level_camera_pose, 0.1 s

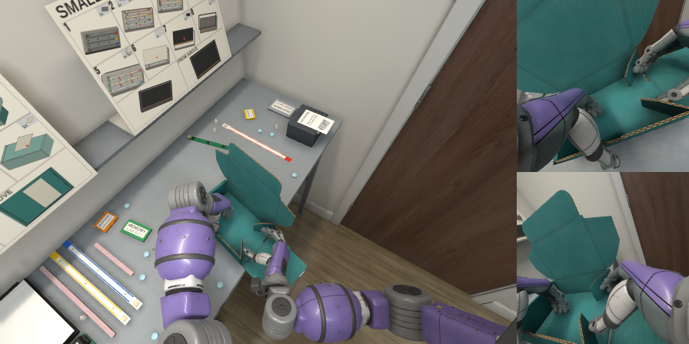R -1 731 257, -60 52 60, 71 0 70, 60, tips 14 9 126, 20 83 127, 4 85 125, -12 91 121. L -118 740 308, -17 96 -23, -54 -29 -79, 80, tips 15 1 124, 19 -95 125, 4 -94 125, -12 -95 121. Base. Camera 1620, 0 83 56, 100 0 0
R500683314440552560571500570060t500500500i500500500m500500500r500500500 L471685327483596477446471421080t500500500i500500500m500500500r500500500 B500500500

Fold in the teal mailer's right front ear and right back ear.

R498683316440553560571500570038t502516500i500491497m500496500r500499500 L470688326481594473446467423080i505501501m500499500
